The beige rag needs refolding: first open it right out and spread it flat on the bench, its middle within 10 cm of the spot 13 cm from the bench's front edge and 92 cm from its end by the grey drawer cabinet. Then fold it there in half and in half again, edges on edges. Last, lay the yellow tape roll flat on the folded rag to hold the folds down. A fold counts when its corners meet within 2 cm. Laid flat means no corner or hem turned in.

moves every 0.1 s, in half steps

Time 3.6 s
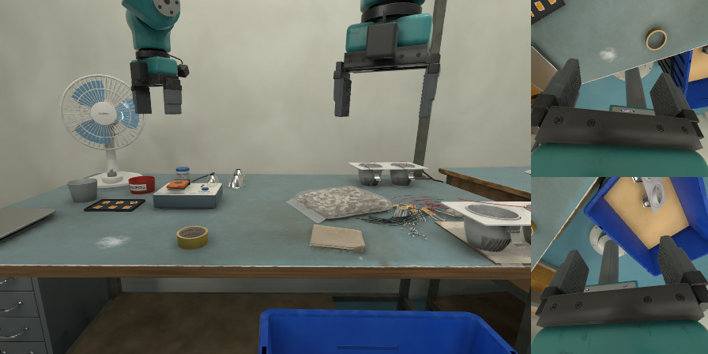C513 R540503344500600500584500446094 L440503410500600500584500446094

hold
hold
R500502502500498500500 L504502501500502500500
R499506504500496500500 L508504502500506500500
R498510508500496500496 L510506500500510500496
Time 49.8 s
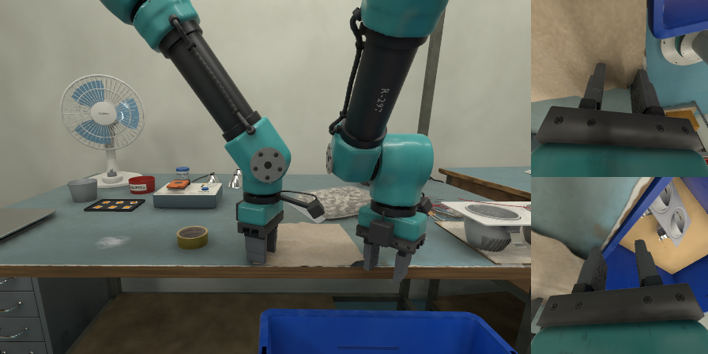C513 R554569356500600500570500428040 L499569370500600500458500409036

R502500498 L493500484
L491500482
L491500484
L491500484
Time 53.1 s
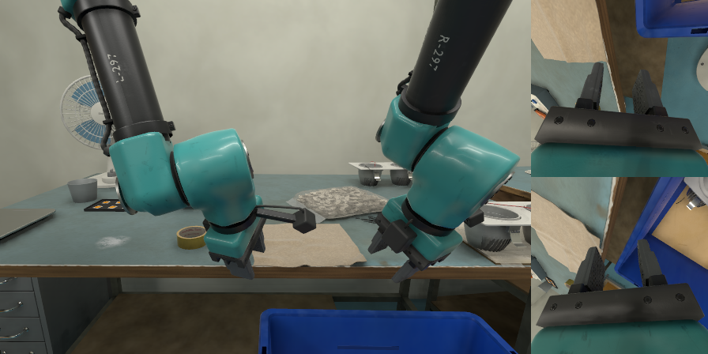C513 R552562352483587545542548423046 L495562353517587545467548419041

R495496497520514512500 L505496497520498492500
R493496496520512512500 L505498497520498492500
R490498498520512512500 L505498495520498490500
R490498498520512512500 L505500495520500492500
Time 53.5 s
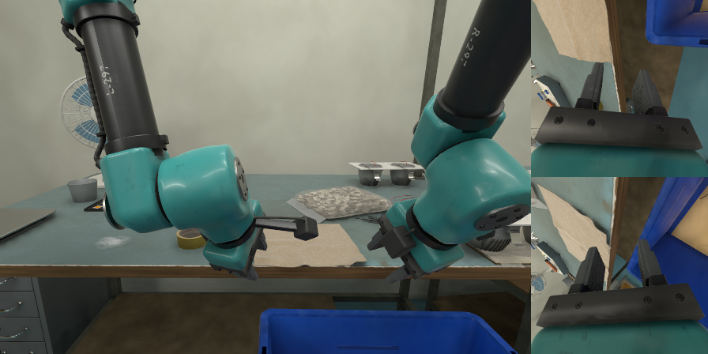C513 R551561351481578560530563428046 L496561352522578558472563427041

R490498498518512510500 L505500497520500492500
R493498496518512510500 L505500497518498491500
R490500498516508509500 L502498498516498493500
R492500498513506509500 L502498498513498495507
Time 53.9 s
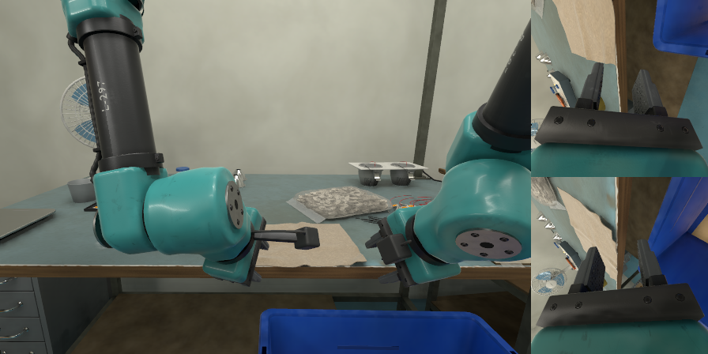C513 R549561351482568571519573435046 L497561351526568569476573436041

R496500499509506506500 L502500498509500498500
R498500500505504503500 L502502498504500499500
hold
hold
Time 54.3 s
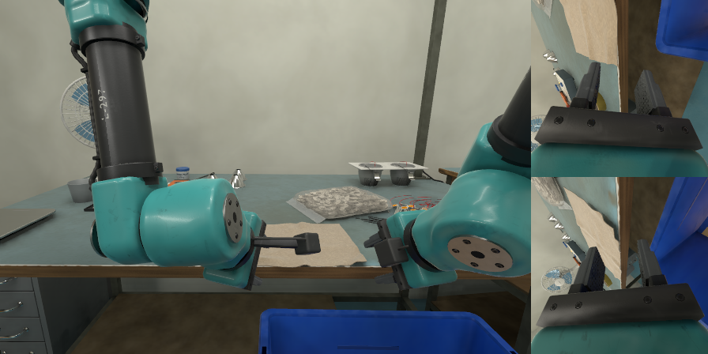C513 R548561351482564574515576437046 L497561351527565572478576439048

hold
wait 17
R498500502 L502500502
R497502505 L501502504
R496504511 L502504511
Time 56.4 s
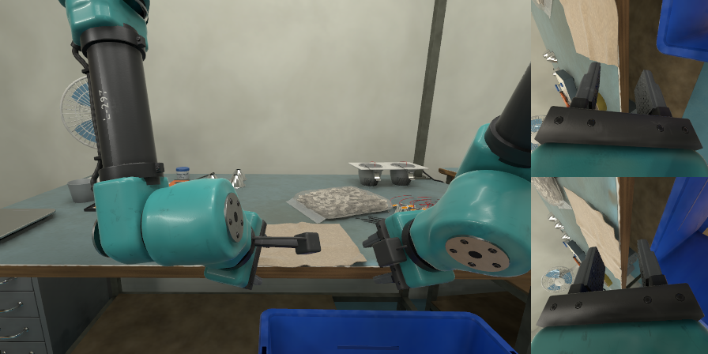C513 R548561352482564574515577437046 L497561352527565572478576439048

R495506515 L503506515
R494508519 L504510519
R493510523500500500505 L504514521
R491516525 L506516524
